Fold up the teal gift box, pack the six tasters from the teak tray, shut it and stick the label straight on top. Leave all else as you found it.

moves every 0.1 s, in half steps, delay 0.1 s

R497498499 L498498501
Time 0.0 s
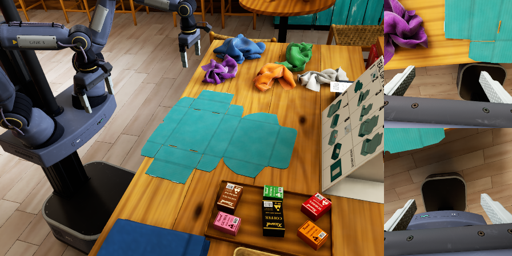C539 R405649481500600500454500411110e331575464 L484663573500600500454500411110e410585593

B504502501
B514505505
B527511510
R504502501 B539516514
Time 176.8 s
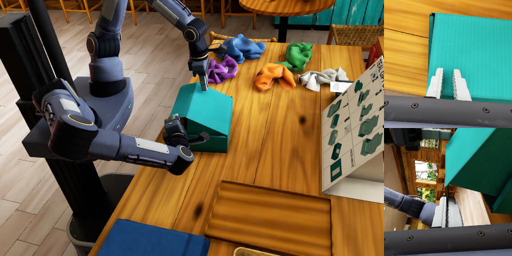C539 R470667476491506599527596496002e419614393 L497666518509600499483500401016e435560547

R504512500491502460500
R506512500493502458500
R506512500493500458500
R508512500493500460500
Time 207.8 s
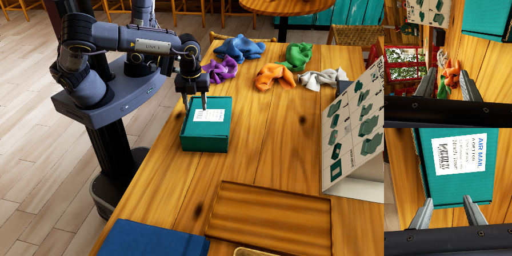C539 R487663478503600500599497484051e414579462 L486659546594531484470595506040e450565547

R459482406498500501507
R464484408
R465484406498500501509
R469490417500500500500
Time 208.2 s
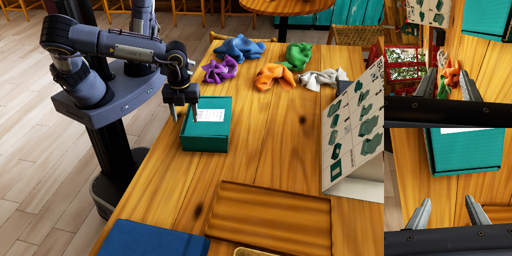C539 R478659458503600499599497484060e403577457 L486659546594531484470595506040e450565547

R472492431
R484496465e486508487
R495496489
hold
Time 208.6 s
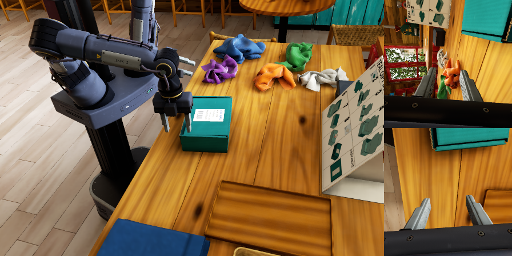C539 R474658446503600500599497485060e397578454 L486659546594531485470595506040e450565547

R499498503
hold
hold
hold
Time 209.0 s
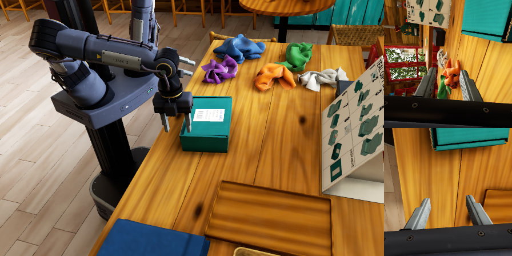C539 R474658446503600500599497484060e397578453 L486659546594531485470595506040e450565547

hold
hold
hold
hold
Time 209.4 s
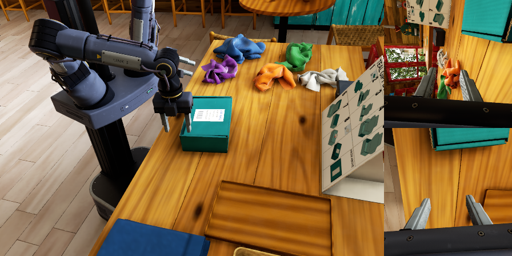C539 R474658446503600499599497484060e397578453 L486659546594531485470595506040e450565547

done
